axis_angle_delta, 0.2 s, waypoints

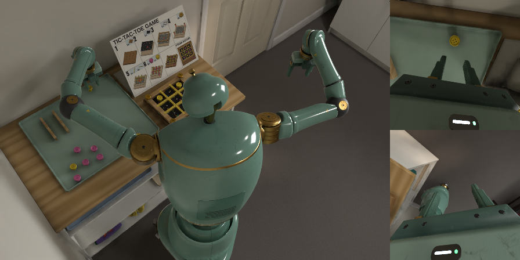R 405 -509 204, 1 0 -100, -17 -99 0, 75. L 615 424 81, 6 2 -100, 36 -93 0, 41. Base. Camera -499 257 1386, 50 -17 -85, -23 -97 5

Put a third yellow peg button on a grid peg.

right position: 0.0 0.0 0.0; rotation: 0.89 0.45 -0.10 0.1
left position: 2.1 1.7 -0.9; rotation: 0.10 -0.17 0.98 3.3
base: 0.0 0.0 0.0
